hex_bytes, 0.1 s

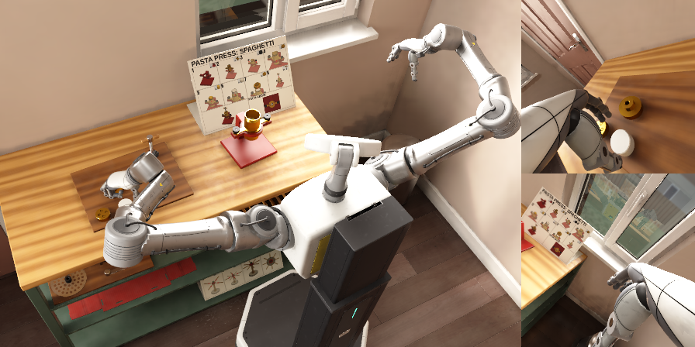R 585 1206 1467, 0 100 0, -51 0 86, 104, tips 9 -10 133, 25 112 135, 7 113 135, -11 113 131. L -374 1468 1049, 0 100 0, 99 0 -16, 69, tips 12 -8 134, 26 -94 135, 7 -94 136, -11 -43 71. Base. Camera 1554, 5 78 62, 100 -6 0

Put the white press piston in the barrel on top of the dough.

8008008008008008000008008008008008008008008008008008008007FA801852800800800555800800800800800800800800800800800800800800800
